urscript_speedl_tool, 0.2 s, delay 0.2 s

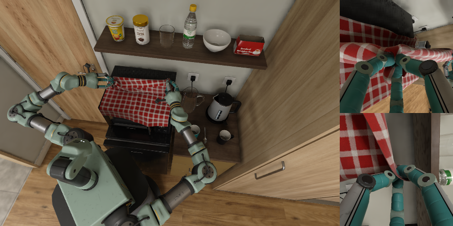R 18 740 642, -22 -1 98, 56 -82 12, 0, tips 0 -2 145, 8 4 149, -5 5 148. L -327 782 690, 75 47 47, 37 -88 28, 1, tips 0 6 147, 6 -8 148, -9 -5 147. Camera 1173, 3 86 51, 100 -3 0

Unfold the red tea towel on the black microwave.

speedl(in_tool([-0.018, -0.078, -0.077, 0.06, -0.08, -0.03]), a=5) # right
rq_move(156) # right
set_thumb([0.000, 0.000, 0.000]) # right
set_index([0.000, 0.000, 0.000]) # right
set_middle([0.000, 0.000, 0.000]) # right
speedl(in_tool([-0.054, -0.070, -0.001, 0.35, -0.24, 0.29]), a=5) # left
rq_move(168) # left
set_thumb([0.000, 0.000, 0.000]) # left
set_index([0.000, 0.000, 0.000]) # left
set_middle([0.000, 0.000, 0.000]) # left
